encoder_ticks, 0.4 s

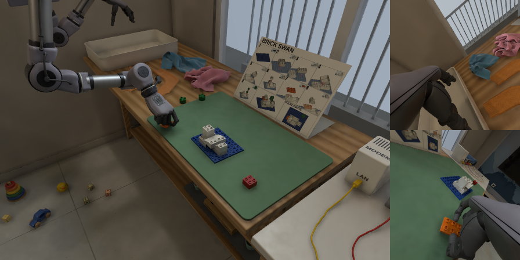R joints -24 7 101 -32 -71 87, 273 -406 25, 0 -1 -100, 26 -96 1, 15, tips 15 25 109, 23 65 109, 5 44 65, -12 43 57, -28 40 52. L joints -1 3 135 3 -97 3, 414 280 262, 0 0 -100, -100 0 0, 96, tips 15 12 123, 26 -105 124, 5 -106 125, -16 -106 122, -40 -102 103. Torso joints 545. Base. Camera -115 -1169 631, 46 66 -60, 82 -57 -1
1773,2124,3193,1680,1242,3041,15,15,25,109,23,65,109,5,44,65,-12,43,57,-28,40,52,2037,2087,3583,2078,945,2077,96,15,12,123,26,-105,124,5,-106,125,-16,-106,122,-40,-102,103,545,0,0,2048

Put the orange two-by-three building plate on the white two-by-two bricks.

1776,2215,3224,1787,1295,2915,0,16,27,107,22,61,108,5,45,65,-12,43,57,-27,39,53,2037,2087,3583,2078,945,2078,96,15,12,123,26,-105,124,5,-106,125,-16,-106,122,-40,-102,103,545,0,0,2048
